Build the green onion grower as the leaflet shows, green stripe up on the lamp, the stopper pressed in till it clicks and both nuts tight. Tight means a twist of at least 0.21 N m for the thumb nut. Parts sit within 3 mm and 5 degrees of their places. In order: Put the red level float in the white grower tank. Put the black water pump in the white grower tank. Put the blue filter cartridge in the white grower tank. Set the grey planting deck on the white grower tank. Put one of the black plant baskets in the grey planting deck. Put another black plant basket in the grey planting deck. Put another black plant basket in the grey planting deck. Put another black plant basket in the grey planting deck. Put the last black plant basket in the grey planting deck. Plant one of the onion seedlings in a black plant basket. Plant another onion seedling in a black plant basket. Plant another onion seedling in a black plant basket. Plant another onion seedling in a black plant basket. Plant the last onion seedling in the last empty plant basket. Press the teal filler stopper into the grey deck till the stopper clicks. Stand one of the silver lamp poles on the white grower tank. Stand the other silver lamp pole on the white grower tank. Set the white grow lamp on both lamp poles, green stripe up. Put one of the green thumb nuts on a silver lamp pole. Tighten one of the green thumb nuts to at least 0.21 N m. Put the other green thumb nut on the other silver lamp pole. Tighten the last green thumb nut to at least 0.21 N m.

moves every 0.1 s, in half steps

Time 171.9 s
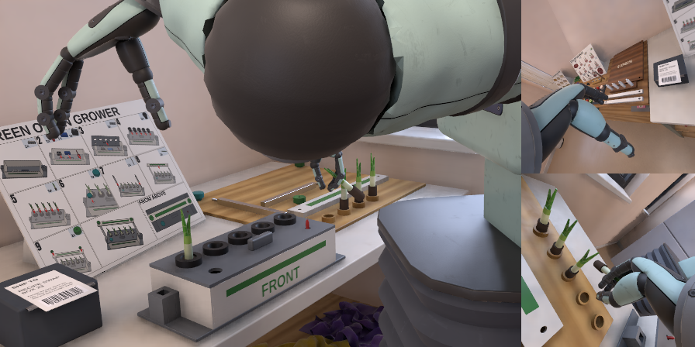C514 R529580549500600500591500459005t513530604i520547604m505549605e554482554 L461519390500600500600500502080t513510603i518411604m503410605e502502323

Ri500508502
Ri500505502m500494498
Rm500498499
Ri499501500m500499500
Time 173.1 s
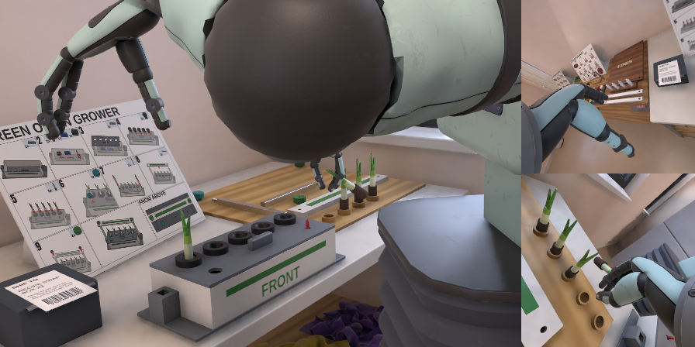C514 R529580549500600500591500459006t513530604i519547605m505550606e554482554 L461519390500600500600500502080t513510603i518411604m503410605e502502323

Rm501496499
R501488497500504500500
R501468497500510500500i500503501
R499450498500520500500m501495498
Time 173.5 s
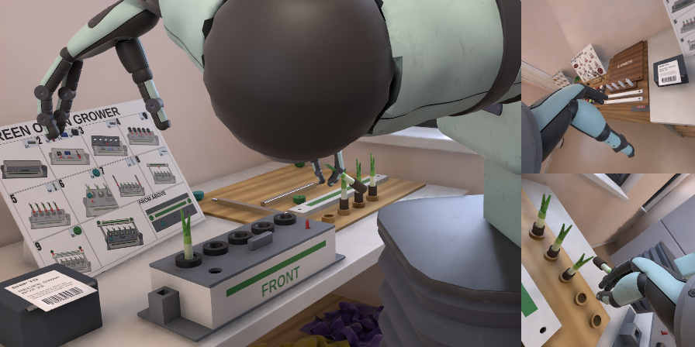C514 R529576549500600500589500454006t513530604i519547605m505551606e556481554 L461519390500600500600500502080t513510603i518411604m503410605e502502323

R489442496499530498500m501494498
R479444492499534498500i500504501
R471454489497536499500m500494498
R464466488497538499500m500493498
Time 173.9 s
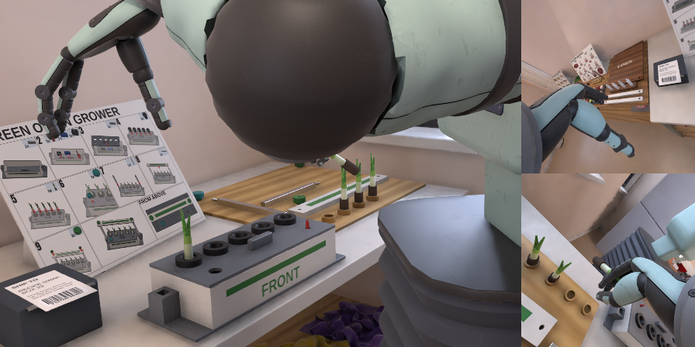C514 R523565547501600499574499432005t513530604i520547605m505550606e559476553 L461518390500600500600500502080t513510603i518411604m503410605e502502323

R458476484497538497500i500505501m500493497
R454484479497538499500
R451490478498536501500m500493497
R450494476497536499500i500505501
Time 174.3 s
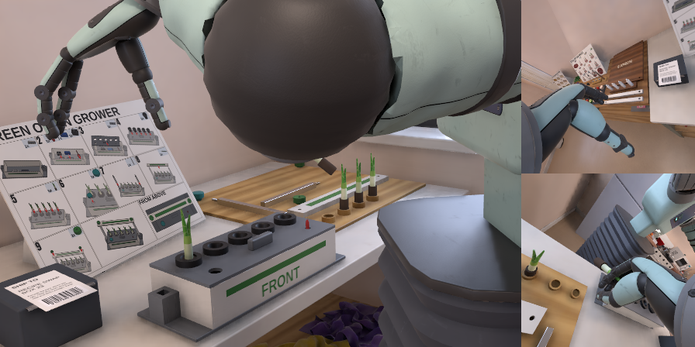C514 R512562543501600497551496414005t513530604i520547605m505549605e556478553 L461519390500600500600500502080t513510603i518411604m503410605e502502323

R448496477497538499500i500506501
R448498477498538501500
R450498476498538501500
R450496476498538501500
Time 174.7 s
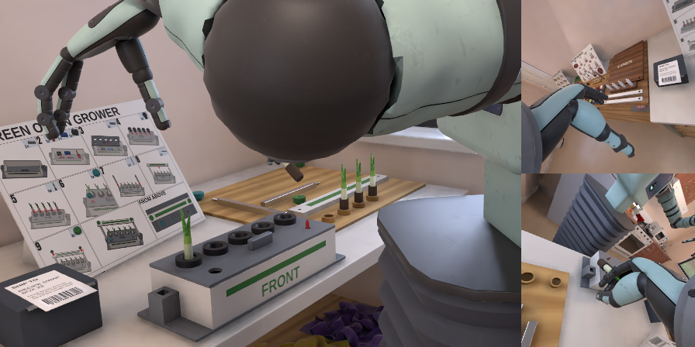C514 R500562538501600495524494403006t513530604i520549605m505548605e552481554 L461519390500600500600500502080t513510603i518411604m503410605e502502323

R448494477498538501500i500504501m501495498
R446494478498538501500i500503501
R449498479498538501500
R450504481499536503500
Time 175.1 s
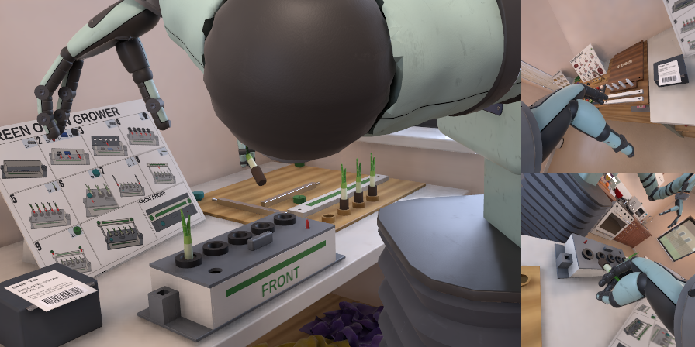C514 R488562533500600493495493400006t513530604i521550606m505547605e548484553 L461519390500600500600500502080t513510603i518411604m503410605e502502323

R454510481499538503500i499502500m501496499
R459520481497538503500i499501500
R464530483497538503500i498501500
R469538485499538503500
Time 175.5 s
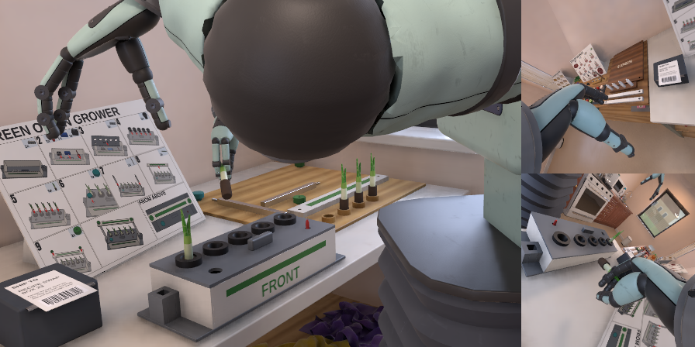C514 R478568530497600491467491406005t513530604i521549605m506548605e545487553 L461519390500600500600500502080t513510603i518411604m503410605e502502323

R475548487499538503500m500496499e486518498
R483558490499536503500i498502501m500497499
R492564497501534502500i499502501
R500560500501528502500
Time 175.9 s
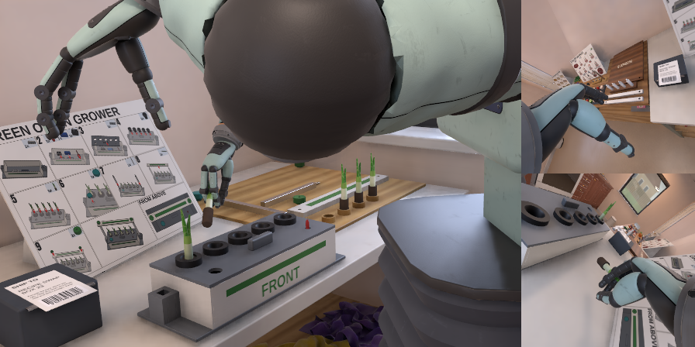C514 R474582528494599491443490418005t513530604i520548606m505548605e543493553 L461519390500600500600500502080t513510603i518411604m503410605e502502323

R504544500502520504500i499501500
R504528500502512504500
R503520497
R503516497i500503500
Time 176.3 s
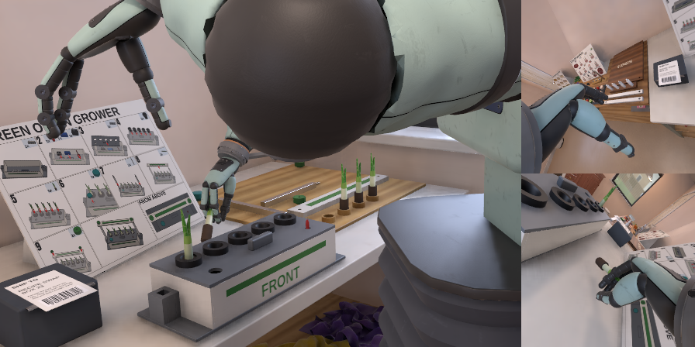C514 R474589528492599492437489423005t513530604i519547605m505548605e543498553 L461518390500600500600500502080t513510603i518411604m503410605e502502323

R503516497
R503516497
R501512497500500500500i500504501
R502508499m501497498
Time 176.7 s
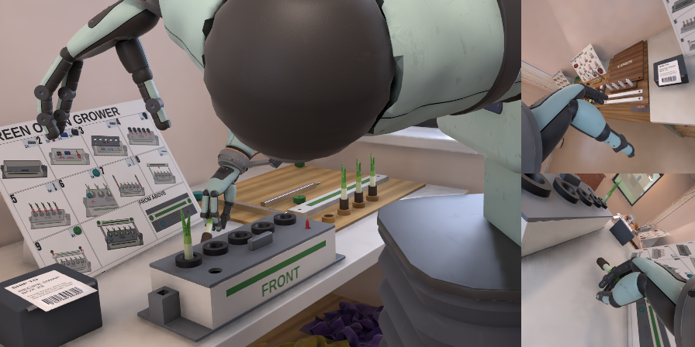C514 R474592528492599492437489423005t513530604i520548605m505548605e542501552 L461519390500600500600500502080t513510603i518411604m503410605e502502323

hold
Ri500504501
hold
hold
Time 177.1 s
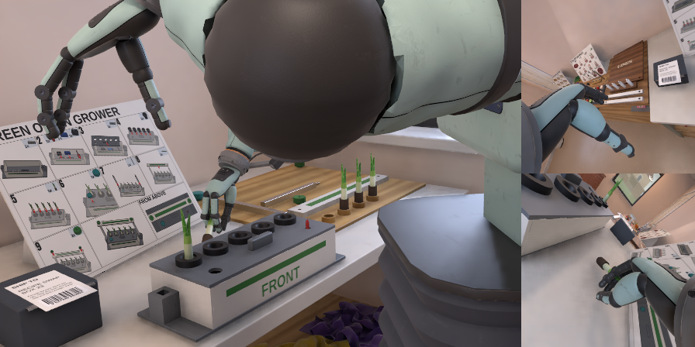C514 R474593528492599492437489423006t513530604i520548605m506549605e542501552 L461518390500600500600500502080t513510603i518411604m503410605e502502323

hold
R502504499
R504512498i499503501m500496499
R503510497
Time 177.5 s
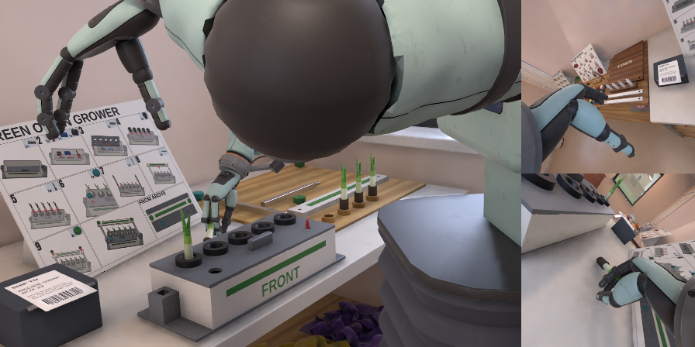C514 R475595528493599492437489423006t513530604i520549605m506549605e541503552 L461519390500600500600500502080t513510603i518411604m503410605e502502323

R501506497
Rm500496499
hold
hold
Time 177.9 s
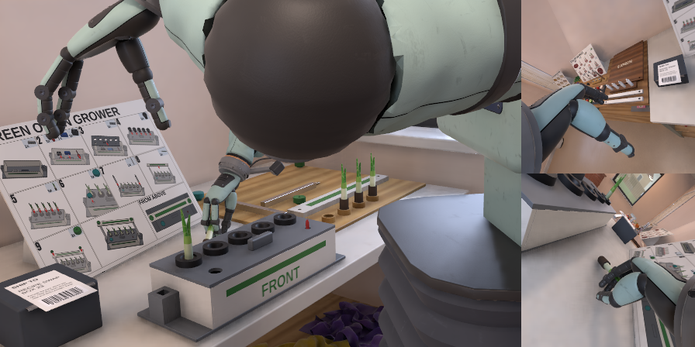C514 R474596528492599492437489423006t513530604i520549606m505549605e541504552 L461519390500600500600500502080t513510603i518411604m503410605e502502323

Rt500499500i501501500m500499500
Rt499490502i500511502m500495496
Rt499476502i499525502m499488480
Rt500465500i494536500m499486465
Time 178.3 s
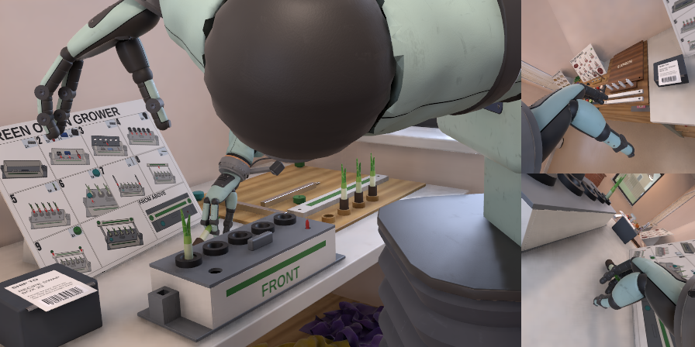C514 R474596528492599492437489423023t512516607i522563608m504541594e541503552 L461519390500600500600500502080t513510603i518411604m503410605e502502323

Rt501468497i493532497m500493465
Rm501499479
Ri495507498m501500491
Ri498502499m501500495
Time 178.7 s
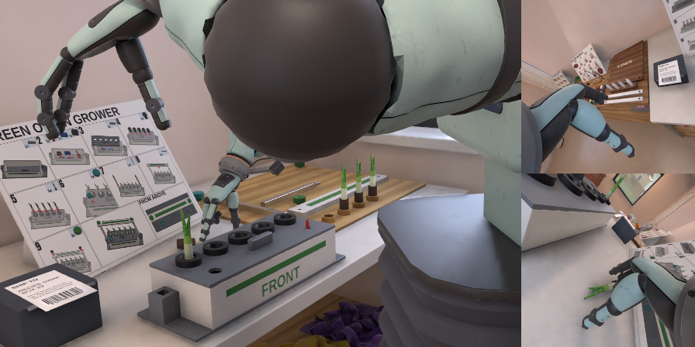C514 R474596528492599492437489423059t513491603i514589604m505536565e541503552 L461519390500600500600500502080t513510603i518411604m503410605e502502323

hold
R501488497501498502500
R503472497503494503500
R503466497508488508500t500510501i500495501
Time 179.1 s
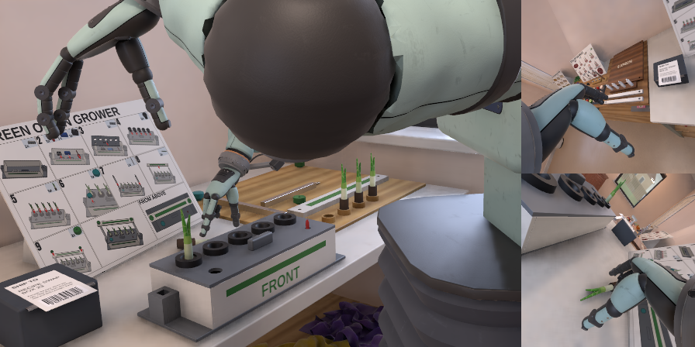C514 R474592528491599494440490421059t513490603i513587605m505537563e542501552 L461519390500600500600500502080t513510603i518411604m503410605e502502323

R501470497513480514500t500516502i500489501
R500478496514474518500t500515501i500488500
R498482495515472520500t500512500
R495484493513472520500t500511500i500493499
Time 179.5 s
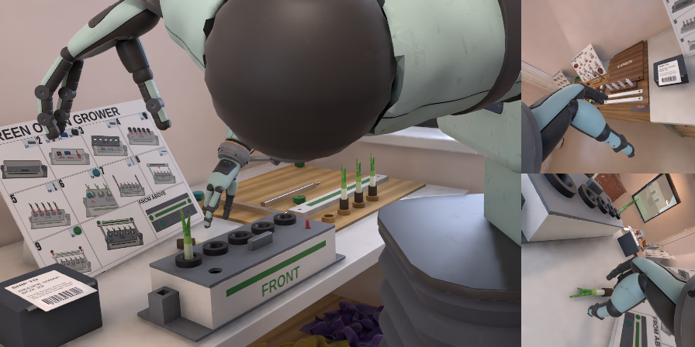C514 R473588528477597502458492410035t513507605i513573605m505537562e543498553 L461519390500600500600500502080t513510603i518411604m503410605e502502323

R495486493512472523500t499513500i499490500
R493486494512474523500t500512500i500487500
R493488494510474522500t500509500i500488500
R492492492508472523500t500503499i500495499
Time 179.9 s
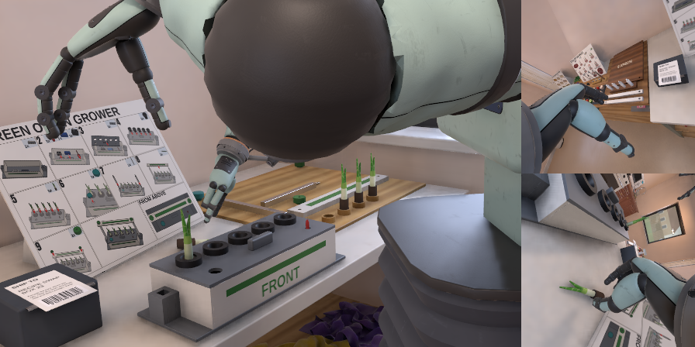C514 R471586527460592503479494402016t513520605i513560605m505537562e545499553 L461518390500600500600500502080t513510603i518411604m503410605e502502323

R492494492509472525500t501517495i502482495m500500498
R493494494507472525500t500500499i500499500m499500500
R496496495504472524500t501513497i502487497m500500499
R498500495502474525500t500494502i499506502m500500501
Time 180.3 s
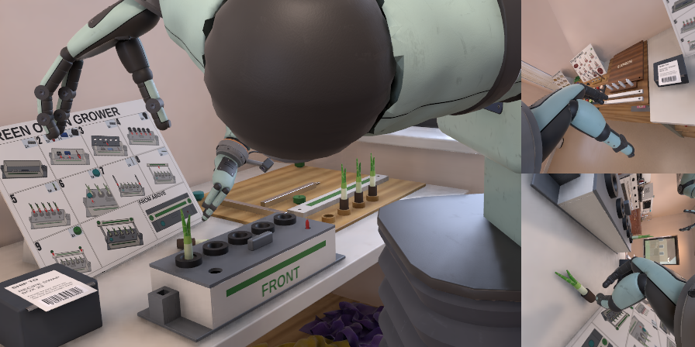C514 R469586526444583497502497400002t513528602i514550603m505537562e546502554 L461519390500600500600500502080t513510603i518411604m503410605e502502323

R498504496502474525500
R499508498502474525500t499492502
R502512499499476522500
R502512499499480518500
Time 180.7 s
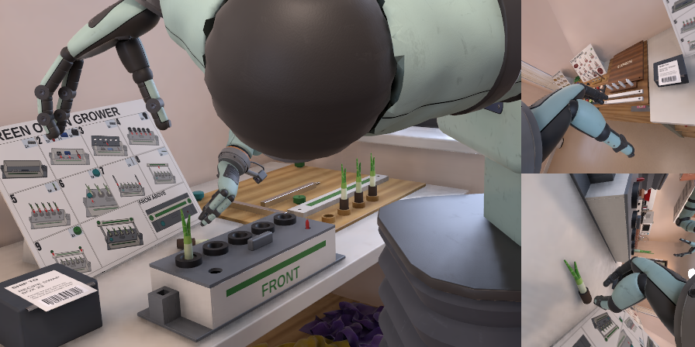C514 R468589526432572485521499402012t513522604i513556605m505537562e547509553 L461519390500600500600500502080t513510603i518411604m503410605e502502323

R501508497499488513500
R502502499501494506500
hold
hold
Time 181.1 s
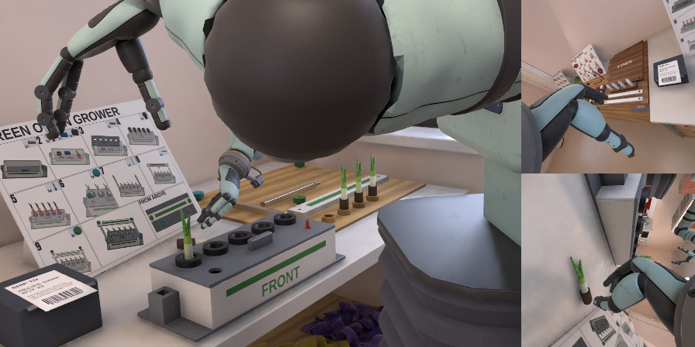C514 R468590526430569482525500403013t513521604i513557605m505537562e546512552 L461519390500600500600500502080t513510603i518411604m503410605e502502323

R503512497499498503500
R504526498
R502534499499498503500
R501534497
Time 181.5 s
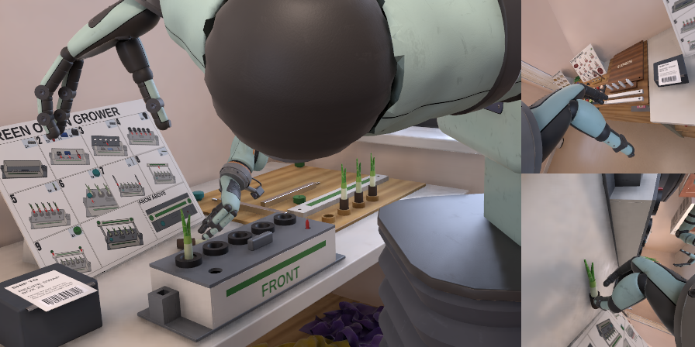C514 R468596526429567480527500404013t513521604i513557605m505537562e545517551 L461519390500600500600500502080t513510603i518411604m503410605e502502323

R503524497
R504514498
hold
hold
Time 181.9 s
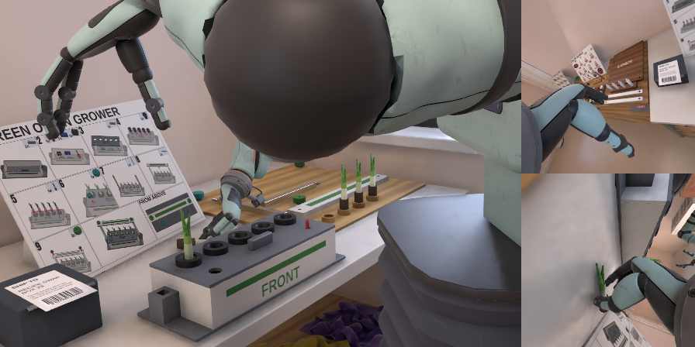C514 R468599526429567480527500404013t513521604i513557605m505537562e545520550 L461518390500600500600500502080t513510603i518411604m503410605e502502323

Rt500503500i500499500
Rt500506500i500496500
hold
Rt500505500i500496500
Rt500504500i500496500
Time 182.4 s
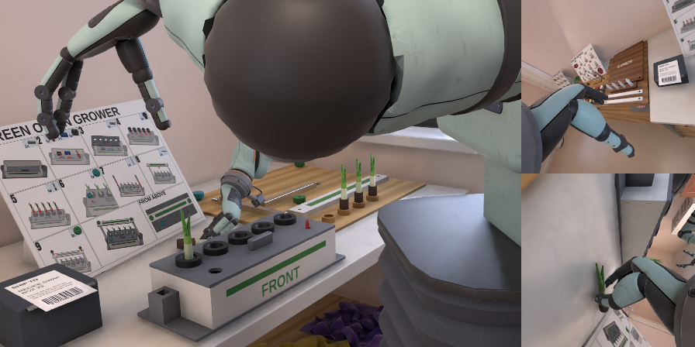C514 R468599526429567480527500404005t513527604i513553605m505537562e545520550 L461519390500600500600500502080t513510603i518411604m503410605e502502323

Rt500504500i500496500
Rt500504500i500496500
Rt500501500i500499500
Rt501505498i501495498m500500499
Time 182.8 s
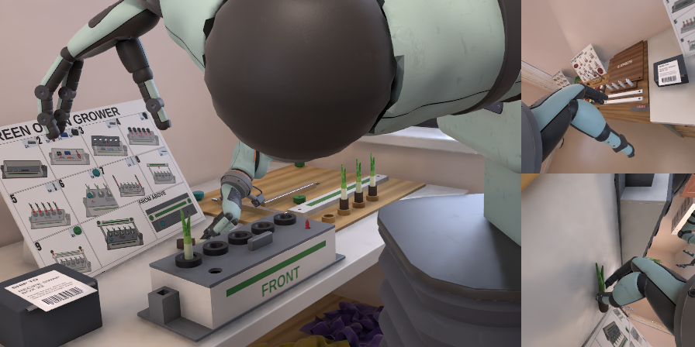C514 R468599526429567480527500404002t513529605i513551606m505537562e545520550 L461519390500600500600500502080t513510603i518411604m503410605e502502323

Rt501509497i502491497m500500497
Rt501511496i502490496
Rm500500497
Ri501490497m500500497
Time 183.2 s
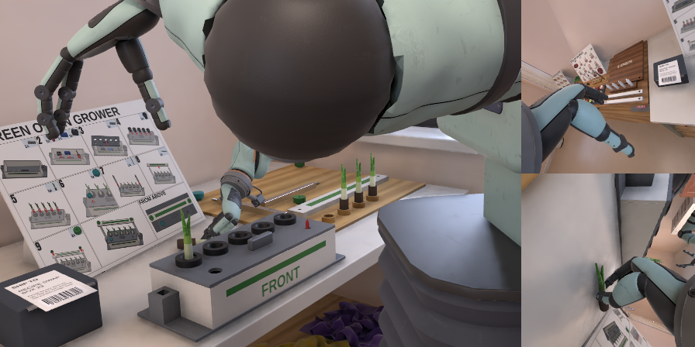C514 R468599526429567480527500404001t513530604i514550605m505537559e545520550 L461519390500600500600500502080t513510603i518411604m503410605e502502323

hold
Rm500500497
R501494497
R503474497501502497500
